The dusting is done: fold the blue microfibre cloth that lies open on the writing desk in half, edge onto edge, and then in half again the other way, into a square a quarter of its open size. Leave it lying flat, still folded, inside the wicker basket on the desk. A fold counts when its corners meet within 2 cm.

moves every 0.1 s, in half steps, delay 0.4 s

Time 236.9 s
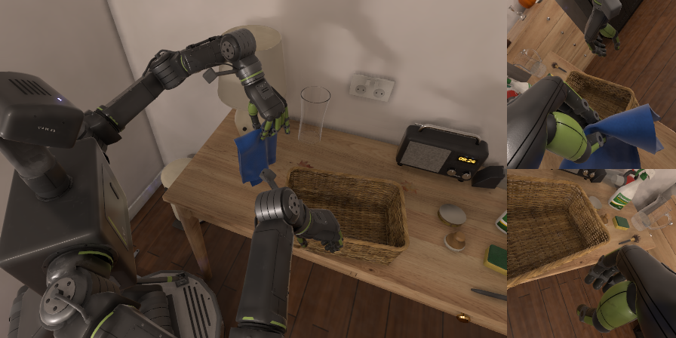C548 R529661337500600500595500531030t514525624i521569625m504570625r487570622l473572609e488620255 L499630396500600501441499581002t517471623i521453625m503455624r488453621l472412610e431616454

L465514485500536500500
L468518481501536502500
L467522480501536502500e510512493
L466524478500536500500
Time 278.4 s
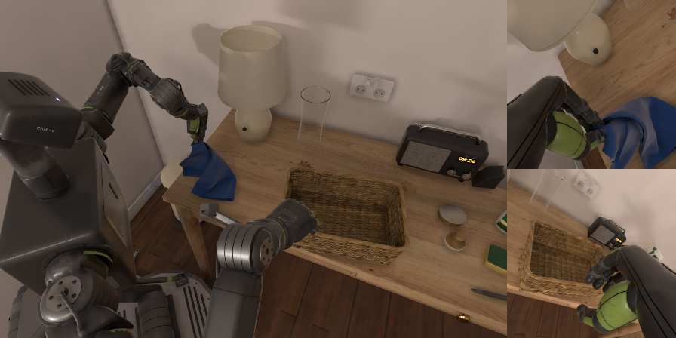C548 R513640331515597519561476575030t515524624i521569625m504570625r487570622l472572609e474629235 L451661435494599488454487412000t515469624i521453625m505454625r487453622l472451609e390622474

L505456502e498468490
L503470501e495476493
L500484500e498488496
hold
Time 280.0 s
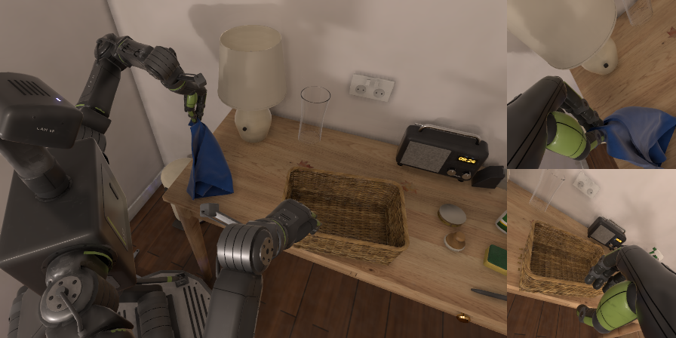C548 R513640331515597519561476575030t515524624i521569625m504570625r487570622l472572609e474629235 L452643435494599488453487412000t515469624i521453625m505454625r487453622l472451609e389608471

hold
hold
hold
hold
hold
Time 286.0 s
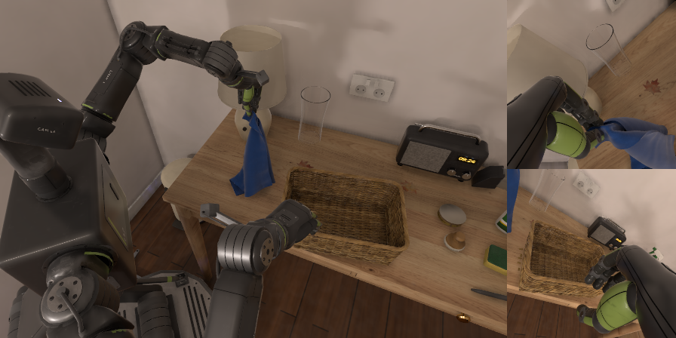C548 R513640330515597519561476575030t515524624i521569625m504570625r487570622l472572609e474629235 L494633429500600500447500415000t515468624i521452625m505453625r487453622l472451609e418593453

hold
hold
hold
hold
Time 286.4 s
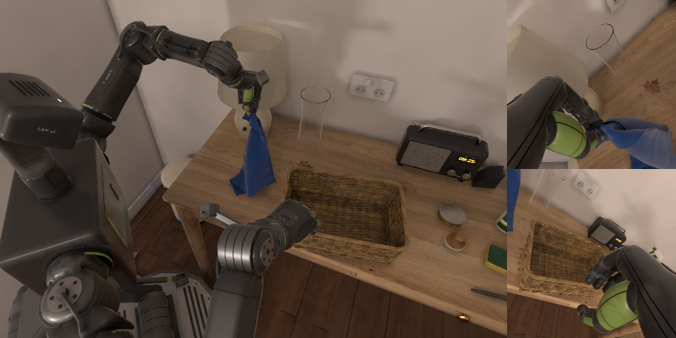C548 R513640330515597519561476575030t515524624i521569625m504570625r487570622l472572609e474629235 L494633429500600500447500415000t515468624i521452625m505453625r487453622l472451609e418593453

hold
hold
hold
hold
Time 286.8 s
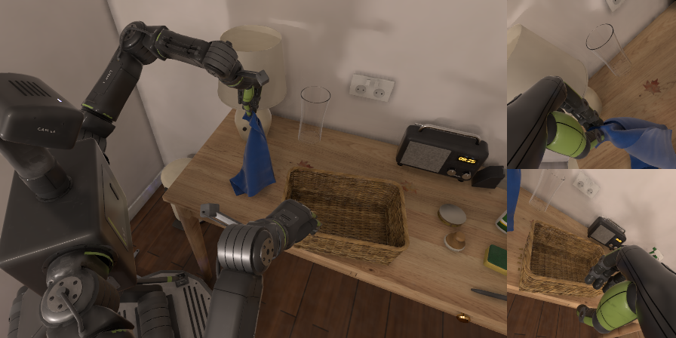C548 R513640330515597519561476575030t515524624i521569625m504570625r487570622l472572609e474629235 L494633429500600500447500415000t515468624i521452625m505453625r487453622l472451609e418593453

hold
hold
hold
hold
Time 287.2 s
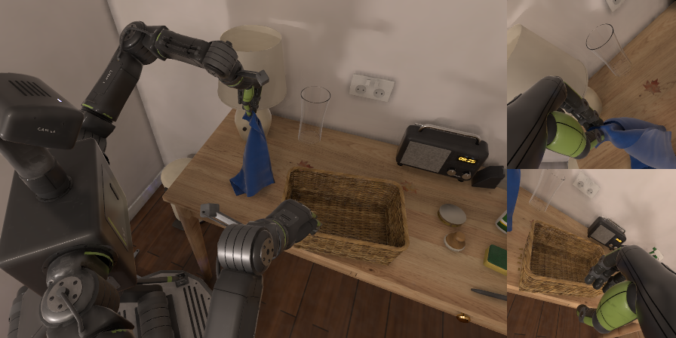C548 R513640330515597519561476575030t515524624i521569625m504570625r487570622l472572609e474629235 L494633429500600500447500415000t515468624i521452625m505453625r487453622l472451609e418593453

hold
hold
hold
hold
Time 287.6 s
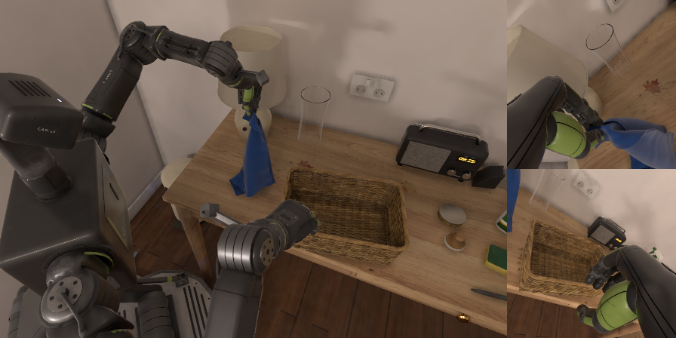C548 R513640330515597519561476575030t515524624i521569625m504570625r487570622l472572609e474629235 L494633429500600500447500415000t515468624i521452625m505453625r487453622l472451609e418593453

hold
hold
R499500518498498501500t500496500i500505500m500504500r500504500l500505500 L496512500
R499504538496496502500t500495500m500505500r500505500 L492530501498500501500
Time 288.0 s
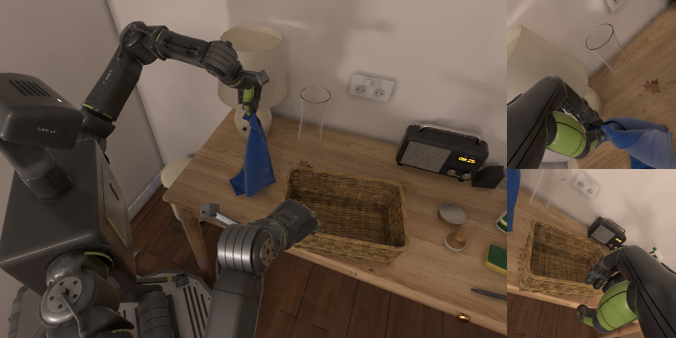C548 R513640330515597519561476575030t515524624i521569625m504570625r487570622l472572609e474629235 L494633429500600500447500415000t515468624i521452625m505453625r487453622l472451609e418593453

R498508555497494503500 L487544506495500502500
R499512566497492503500 L483546505495500502500
R495514572496492502500 L476538506495498502500
R492514571496494502500 L470530507
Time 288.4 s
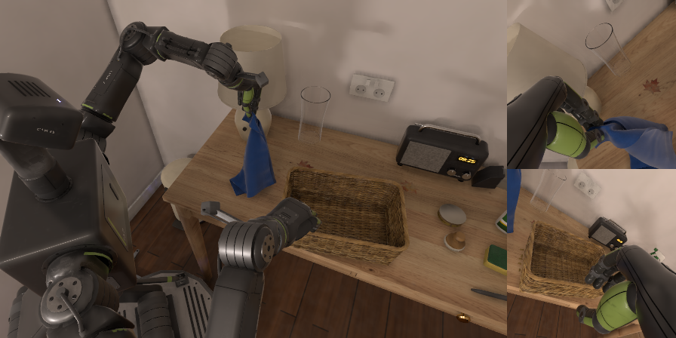C548 R513641335514597518560478577038t515521624i521573625m504573625r487574622l472576609e477629239 L494638429500600499447499415000t515468624i521452625m505453625r487453622l472451609e418595454

R489514570496494502500e538490562 L462524508496496502500
R489516568496494502500 L457520510495496504500
R489518568496494502500 L454518514495496504500
R489520568496494502500 L449516514495498502500e461510521
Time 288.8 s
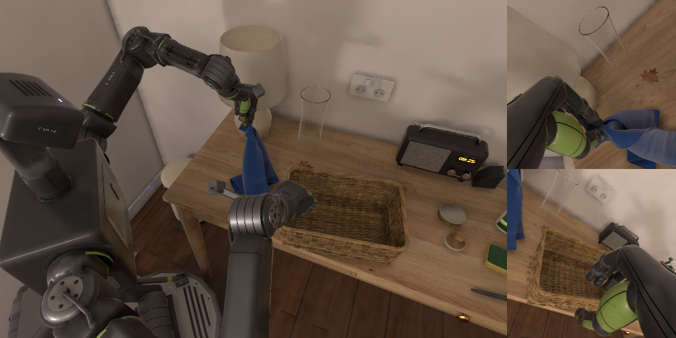C548 R512644351510598516556481581040t515519624i521574625m504574625r487575622l472576609e486628251 L489646430498600496448496415000t515468624i521452625m505453625r487453622l472451609e416599458

R489520568496494502500 L447514514495498502500
R488520567496494502500 L447514514495496502500
R487522565496492502500 L449516514497496503500
R488522567496490502500 L448514512497496503500
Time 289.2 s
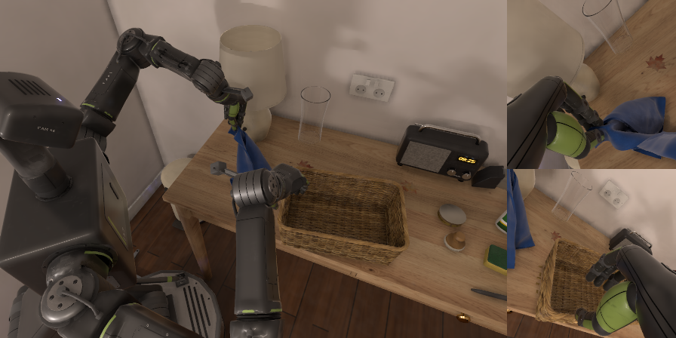C548 R510649366508599513552485584040t515519624i521574625m504575625r487575622l472576609e493627264 L478650433496600492451491414000t515468624i521452625m505453625r487453622l472451609e408601463

R490524566496490502500 L448514512495496502500
R489524564496490502500 L447514513495494502500
R486524563496490502500 L445514513495494504500
R488526562496490502500 L445512513495496504500
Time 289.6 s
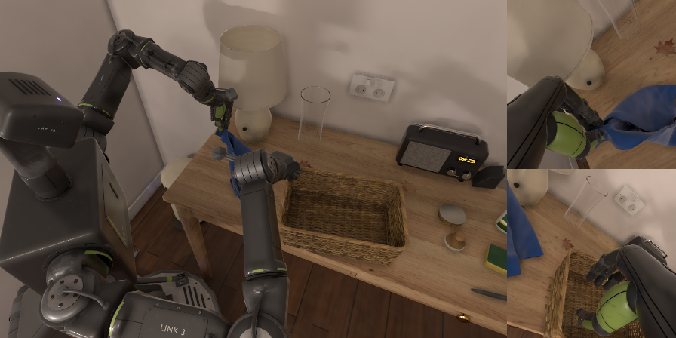C548 R508653378506599510548488587040t515519624i521574625m504575625r487575622l472576609e498628278 L469654435495599490453489412000t515468624i521452625m505453625r487453622l472451609e399605467

R488524558496490502500 L448510512495498502500
R489522549496492502500 L454508509495498502500
R492516536498494501500 L464506507
R494510522500496500500 L476504504499498503500
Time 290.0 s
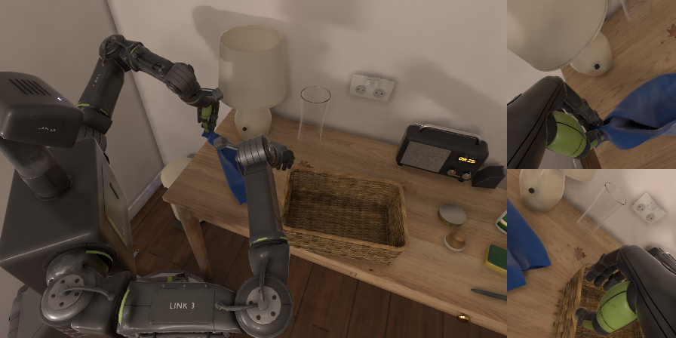C548 R506660394503600506540493591040t515519624i521574625m504575625r487575622l472576609e499629293 L456657439493599485457484411000t515468624i521452625m505453625r487453622l472451609e389610471

R497504508
R500500500 L497498497
hold
R499496498500500500500
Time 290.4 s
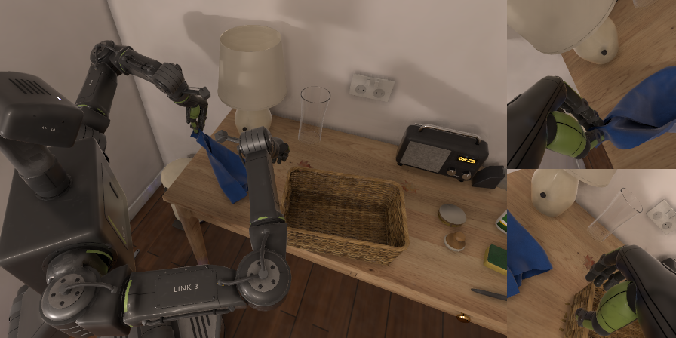C548 R504663402502600505537495593040t515519624i521574625m504575625r487575622l472576609e499631301 L449659441492598483458481411000t515468624i521452625m505453625r487453622l472451609e381615473

hold
hold
R498498496
L500498496
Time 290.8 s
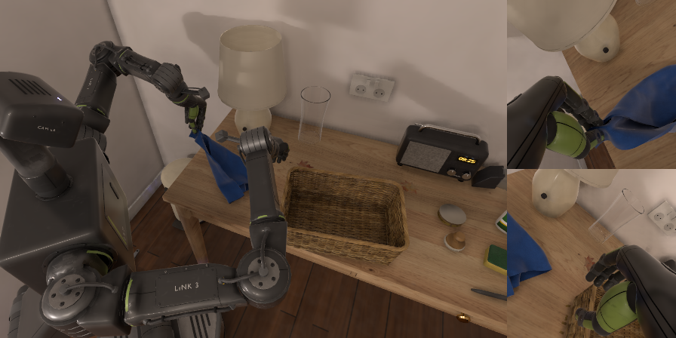C548 R504663402502600505537495593040t515519624i521574625m504575625r487575622l472576609e499631302 L449659441492598483458481411000t515468624i521452625m505453625r487453622l472451609e381615473

hold
L500496496
hold
hold
hold
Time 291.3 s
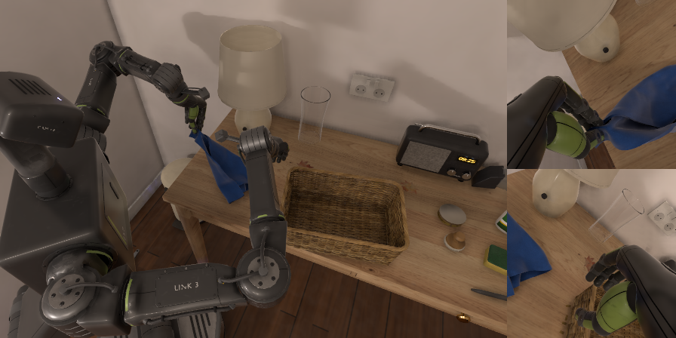C548 R504663402502600505537495593040t515519624i521574625m504575625r487575622l472576609e499631302 L449659441492598483458481411000t515468624i521452625m505453625r487453622l472451609e381615473

hold
R488510507500506500500t500494500i500506500m500506500r500506500l500505500
R475524518498514501500
R460540529498522501500l500505500
R452548534498528501500
R446552537497530503500
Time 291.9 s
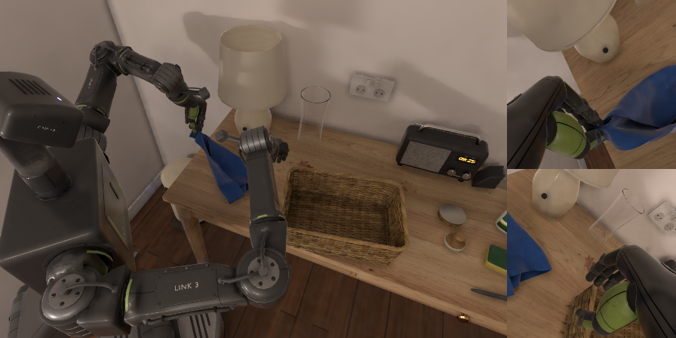C548 R504664402502600505538495592042t515518624i521575625m504576625r487576622l472578609e499631303 L449659441492598483458481411000t515468624i521452625m505453625r487453622l472451609e382615473

R449552538497530503500
R454548534498526501500
R460540529498522501500
R469528520498518501500
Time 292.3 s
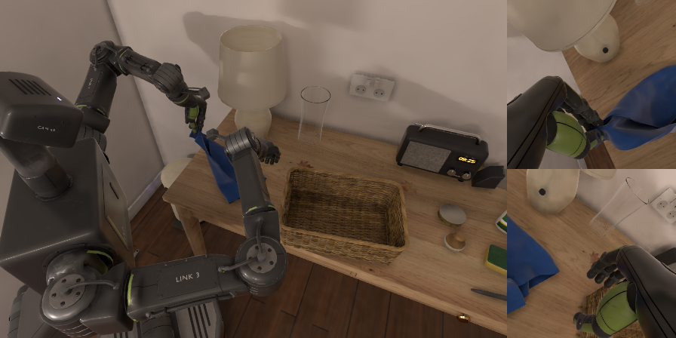C548 R495673409501600503553497585052t515514624i521580625m504580625r487581622l472582609e497633313 L449659441492598483458481411000t515468624i521452625m505453625r487453622l472451609e381615473

R479518512500512500500
R491508504
R497500499500502500500
hold
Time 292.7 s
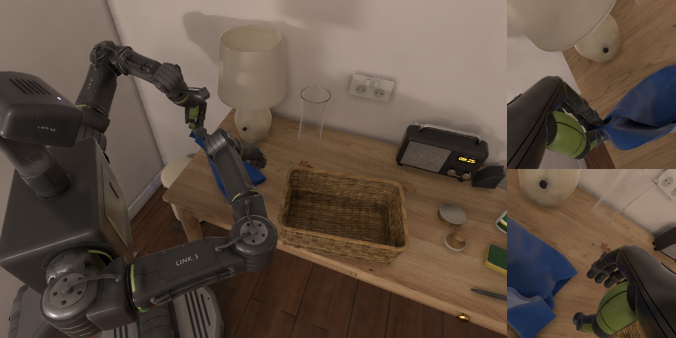C548 R486683416500600500568500574052t515513624i521580625m504580625r487581622l472582609e493637325 L449659441492598483458481411000t515468624i521452625m505453625r487453622l472451609e382614473

hold
hold
hold
hold
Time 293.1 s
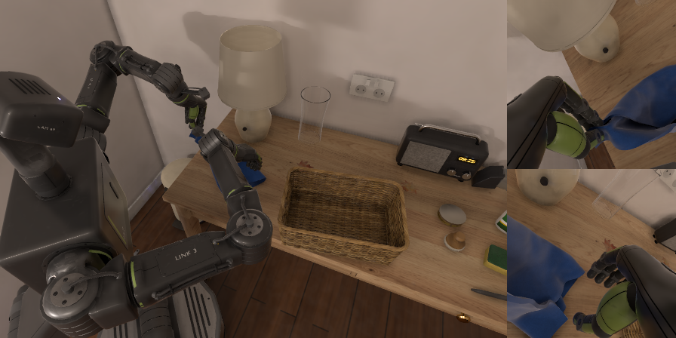C548 R484685417500600500571500571052t515513624i521580625m504580625r487581622l472582609e492637326 L449659441492598483458481411000t515468624i521452625m505453625r487453622l472451609e382614473

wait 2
R501510488499502503500
R503526477501504506500
R506542469500506511500
R505550467499506513500
R500556471499506513500
R497558477499508513500
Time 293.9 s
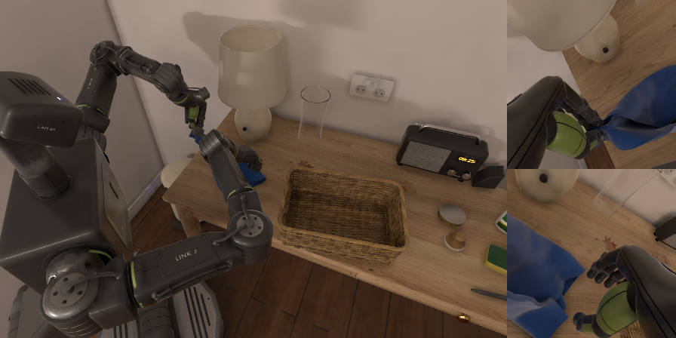C548 R485689414496600500572502569052t515513624i521580625m504580625r487581622l472582609e493639325 L449659441492598483458481411000t515468624i521452625m505453625r487453622l472451609e382614473

R496556482499506512500
R494550487499502507500
R493538490498500505500
R493524494
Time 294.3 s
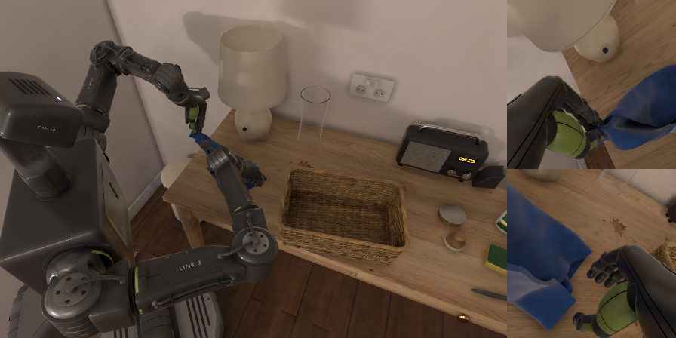C548 R485701409486599500575511566052t515513624i521580625m504580625r487581622l472582609e494646319 L449659441492598483458481411000t515468624i521452625m505453625r487453622l472451609e382614473

R497510497
hold
hold
R488502492
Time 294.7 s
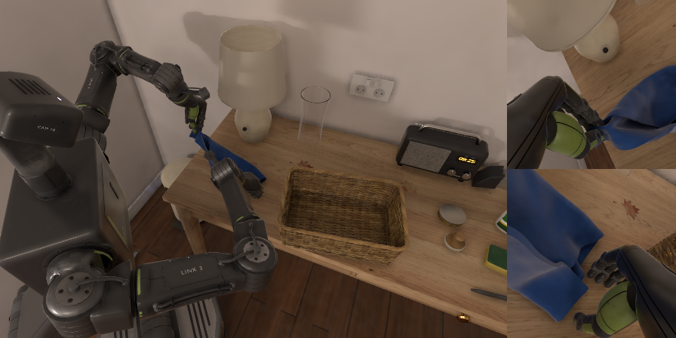C548 R484709408483599499574514565052t515513624i521580625m504580625r487581622l472582609e493651318 L449659441492598483458481411000t515468624i521452625m505453625r487453622l472451609e382615473

R477504488
R470502487
R468496488
R474488492
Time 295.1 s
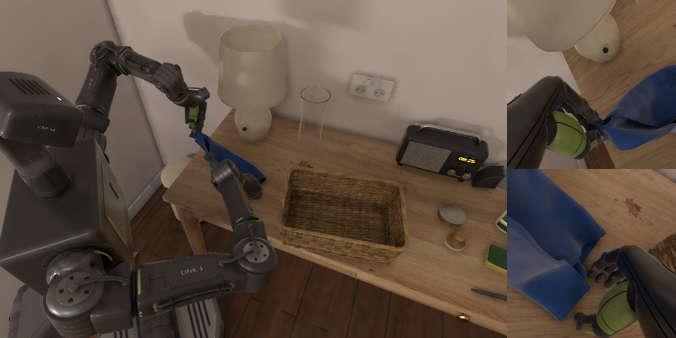C548 R483710407483599499575514565052t515513624i521580625m504580625r487581622l472582609e493652318 L449659441492598483458481411000t515468624i521452625m505453625r487453622l472451609e382614473

R482484495
R490486498
R497494497
hold
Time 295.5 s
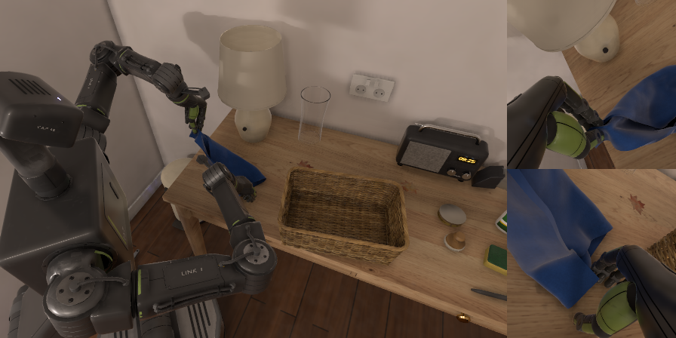C548 R477709405483599499575514565052t515513624i521580625m504580625r487581622l472582609e493652318 L449659441492598483458481411000t515468624i521452625m505453625r487453622l472451609e382614473

hold
hold
R496486495
R491476495
R485472496502500499500
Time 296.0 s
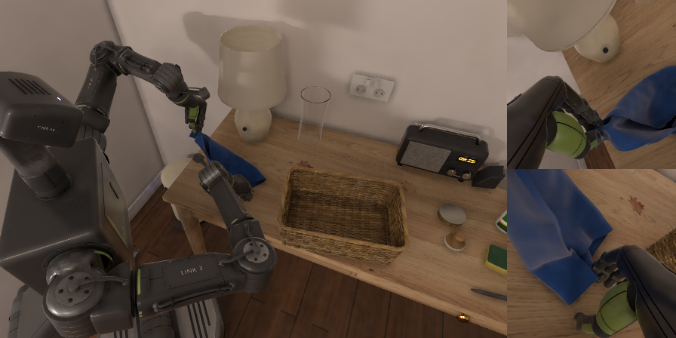C548 R476708405483599499574514565052t515513624i521580625m504580625r487581622l472582609e493651318 L449659441492598483458481411000t515468624i521452625m505453625r487453622l472451609e382614473

R476474495503500497500
R471482498507500495500
R467492504508500492500
R469498505506500493500
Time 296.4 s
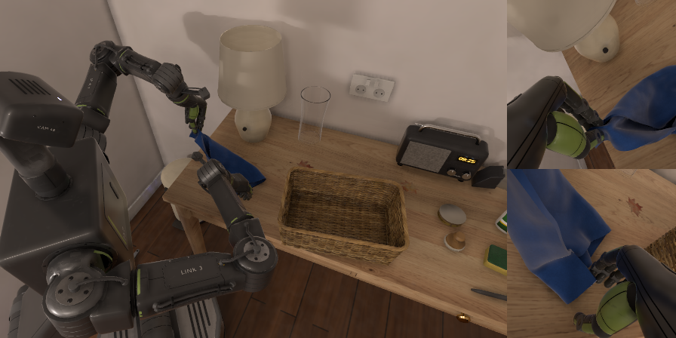C548 R474704405483599499575513565052t515513624i521580625m504580625r487581622l472582609e494650318 L449659441492598483458481411000t515468624i521452625m505453625r487453622l472451609e382614473

R476500504505500496500
R487500501503500497500
hold
hold
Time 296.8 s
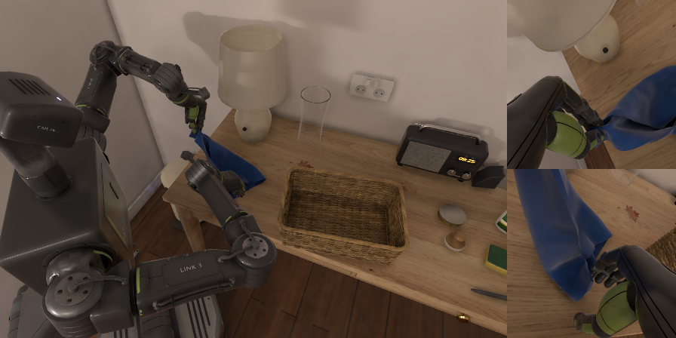C548 R468702406488599503575507566052t515513624i521580625m504580625r487581622l472582609e493649320 L449659441492598483458481411000t515468624i521452625m505453625r487453622l472451609e382614473

R501500502503508503500t500507500i500494500m500494500r500494500l500493500
R505500507506518504500t500513500i500488500m500488500r500488500l500487500
R506502508509522505500m500488500r500488500l500489500e492524506
R506502508509524505500t501505500i500498500m500499500r500495500l500497500
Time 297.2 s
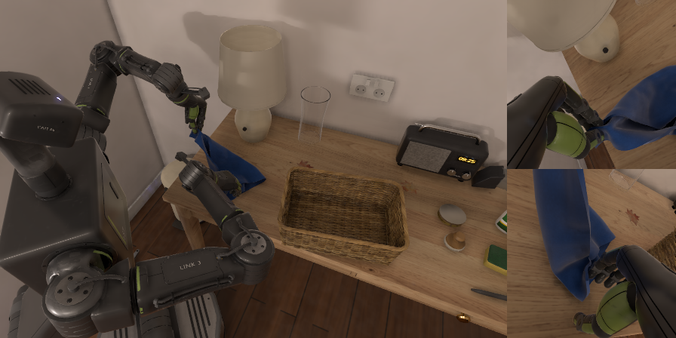C548 R467703406489599505576505565052t515514624i521580625m504580625r487581622l472582609e493650321 L449659441492598483458481411000t515468624i521452625m505453625r487453622l472451609e382614473

R506504508509524505500t502517496i500492498m500497499r500496500l500497500
R506502508509524505500t500503500i500498500m500498500r500495500l500495500
R505502507509520505500t501513496i500491498m500493498
R502500505508516503500t499497501i500502501m500500501
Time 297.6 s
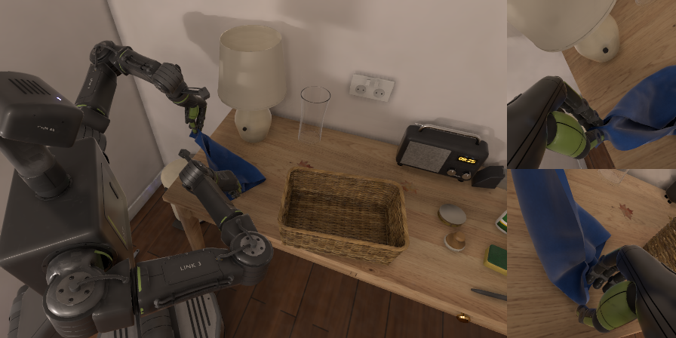C548 R468703408487598511584505554029t515525624i521569625m504569625r487569622l472571609e491654322 L449659441492598483458481411000t515468624i521452625m505453625r487453622l472451609e382614473

R501500502505510502500t499493502m500500501r500503500l501503500
hold
Rl500503500
R499498498t500498500
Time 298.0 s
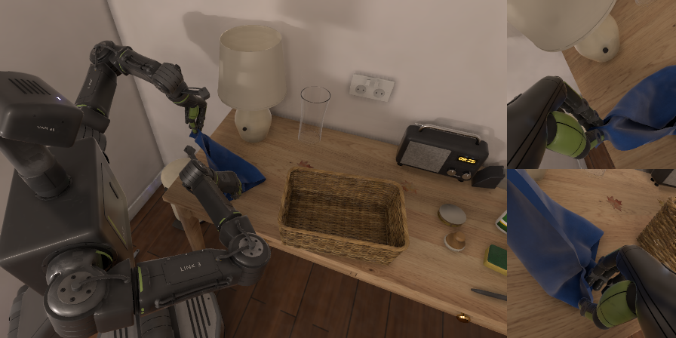C548 R469704411486597519591505541014t516536622i521563624m504566624r487564622l472566609e490656324 L449659441492598483458481411000t515468624i521452625m505453625r487453622l472451609e382614473

Rt500505500i500496500m500495500r500495500l500496500
R499498503
R500496504t500506500i500496500m500494500r500494500l500495500
Rt500505500i500496500m500494500r500494500l500495500
Rt500505500i500496500m500494500r500494500l500495500
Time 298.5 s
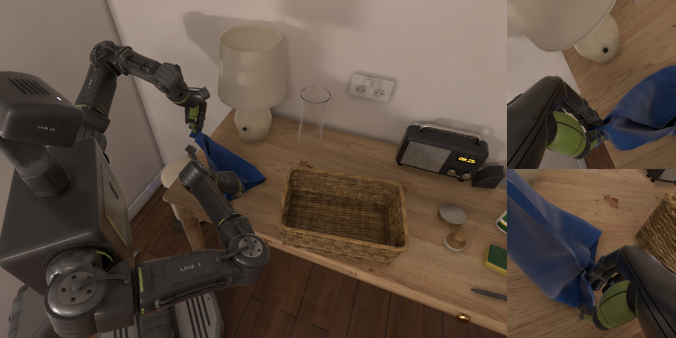C548 R469704411486597521592505539026t515526625i521567625m504567626r487568622l472569609e490657324 L449659441492598483458481411000t515468624i521452625m505453625r487453622l472451609e382614473

Rt500505500i500495500m500494500r500494500l500495500
Rt500505500i500495500m500494500r500494500l500495500
Rt500505500i500495500m500494500r500494500l500495500
Rt500505500i500495500m500494500r500494499l500495500
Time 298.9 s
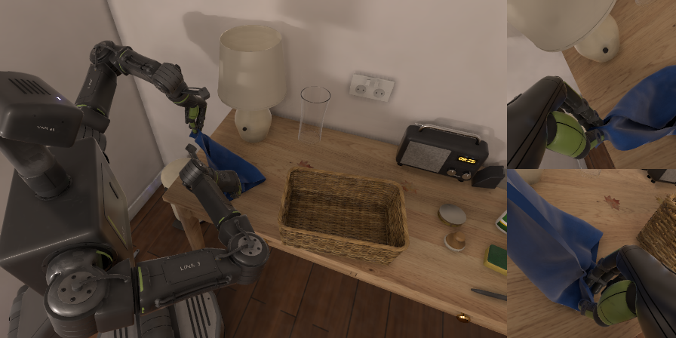C548 R469704412486597520592505539012t515534625i521562625m504559626r487560622l472563609e489657324 L449659441492598483458481411000t515468624i521452625m505453625r487453622l472451609e382614473

Rt500506500i500495500m500494499r500494499l500495500
Rt500508499i500494500m500494499l500495500
Rt500506499i500493499l500495500
Ri500493498m500496498
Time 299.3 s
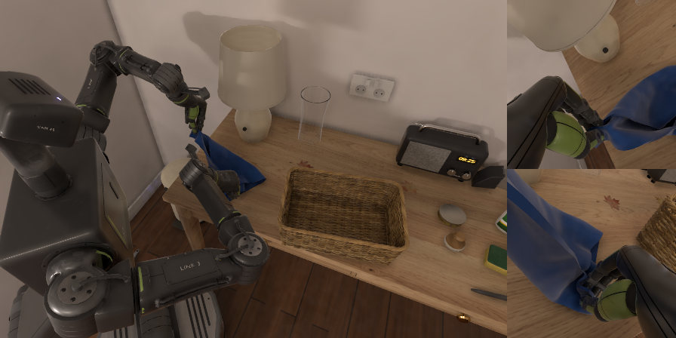C548 R469704412486597520592505539001t515538625i521556626m504552626r487552622l472557609e490657324 L449659441492598483458481411000t515468624i521452625m505453625r487453622l472451609e382614473

Rt502522493i499488496m501492496
Rt504537483i498481491m501488493
Rt506547473i497475487m502485491
hold
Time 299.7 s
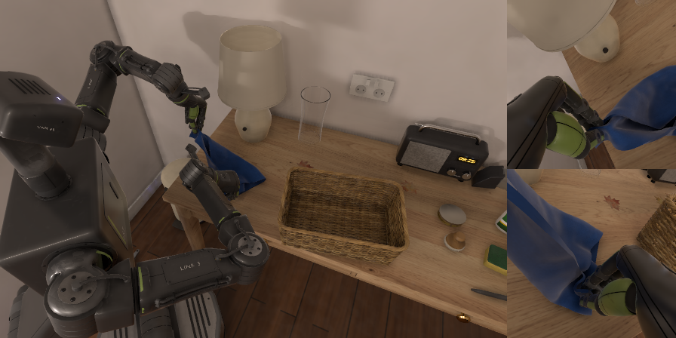C548 R469704412486597520592505539000t515538626i521553627m504550627r487547621l472550609e489657324 L449659441492598483458481411000t515468624i521452625m505453625r487453622l472451609e382614473

R499498498t506544474
hold
hold
R502488495498496501500 L498496496
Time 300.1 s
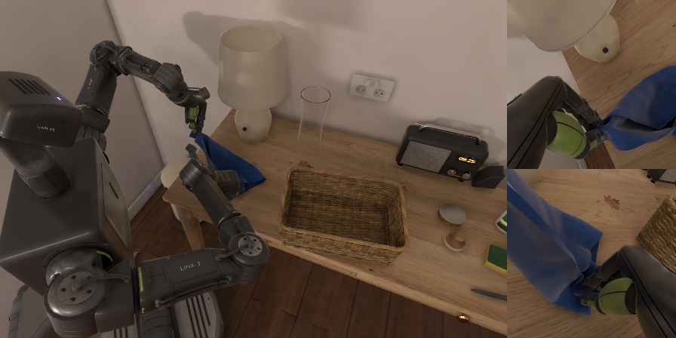C548 R469704412486597520592505539000t515542625i522553626m502548626r487547621l472549609e490657324 L449659441492598483458481411000t515468624i521452625m505453625r487453622l472451609e382614473

R506476493497490499500 L498494496
R511462491496482500500 L498492496
R517452488496476500500 L496490495
R522442486494474501500 L496486495e493492499
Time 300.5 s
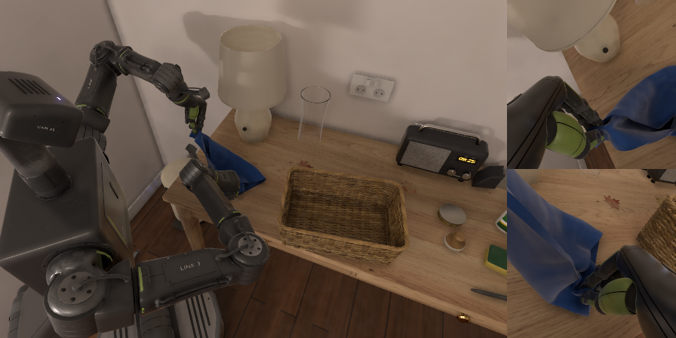C548 R469704412486597520592505540000t515542625i522553626m503549626r487547621l472549609e490656324 L449659441492598483458481411000t515468624i521452625m505453625r487453622l472451609e382614473

R525436487494476501500 L495482493
R528434490494478501500 L493480494
R531436491494478501500 L493480494498500501500
R534438492494480501500 L493480494
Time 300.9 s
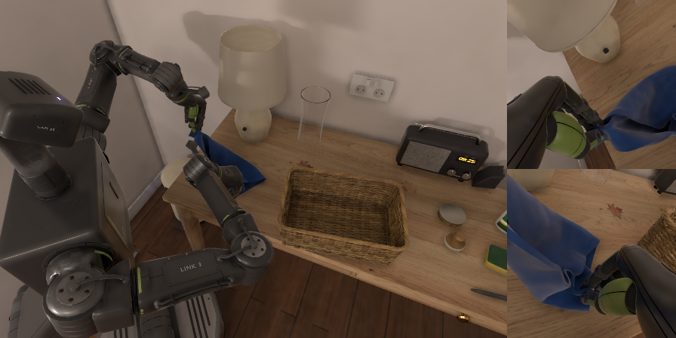C548 R473694409483598514584507554000t515542625i522553626m503548626r487547621l472549609e493649320 L449657440492598483458481411000t515468624i521452625m505453625r487453622l472451609e381613473

R534438492495480502500t506543475 L491480495
R533436494495480502500 L491480495
R531436495494480501500 L490478493498500501500
R531436495495480498500 L490478493
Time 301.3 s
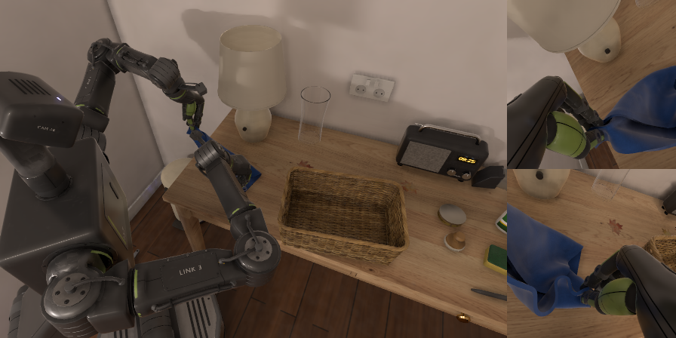C548 R479682408482598507575510565000t515542625i522553626m503548626r487547621l472549609e496639316 L448654440492598482459480411000t515468624i521452625m505453625r487453622l472451609e381612472

R528434494496482500500 L490480493498500501500
R528434494494484501500 L491480491498500501500
R526434495493484499500 L491480489498500501500
R524434496495484498500 L491482489498500501500
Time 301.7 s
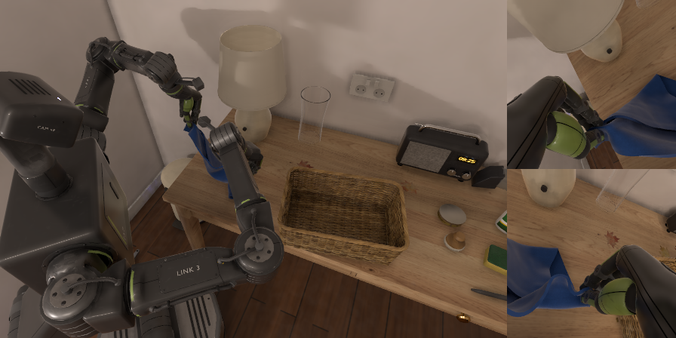C548 R486669407480598500565513575000t515543625i522554626m503548626r487547621l472549609e496632314 L446650439491598481459479411000t515468624i521452625m505453625r487453622l472451609e380611472

R525434498496484500500 L489482490496500502500
R525434498496484500500 L490480487
R523434497496484500500 L489480485498500501500
R523436497495484498500 L489482485498500501500
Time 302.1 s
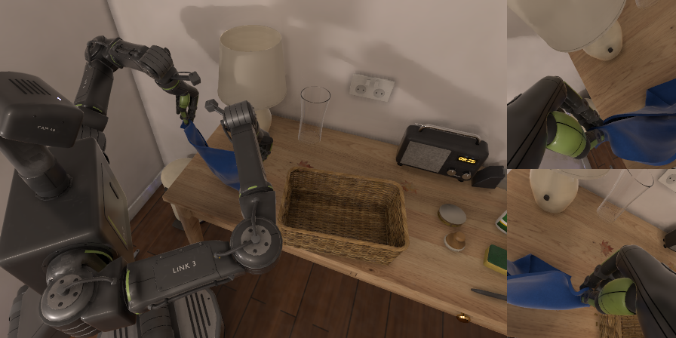C548 R492655406481598493555516582000t515543625i522554626m503548626r487547621l472549609e495624316 L444646437491598480459478411000t515468624i521452625m505453625r487453622l472451609e380610472

R521440497495486498500 L489484485496500502500
R516448497496488500500 L492486486
R512458497496490500500 L493488488
R508468499497492499500 L493490490
